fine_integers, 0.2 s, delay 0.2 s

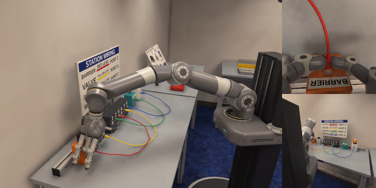R 827 173 60, 13 6 -99, 42 90 10, 5, tips 0 -17 157, 30 95 176, 0 12 160, -30 96 176. Base. Camera 693 1022 699, -9 -92 -39, -100 9 1
82676,17295,6004,6577,29565,1256,518,0,-1660,15711,3034,9523,17589,0,1188,15992,-3034,9570,17624,0,0,0

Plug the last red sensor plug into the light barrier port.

82611,17369,6106,6613,29570,1271,1045,0,-2060,15728,3034,9496,17600,0,1452,16021,-3034,9604,17637,-6,0,3
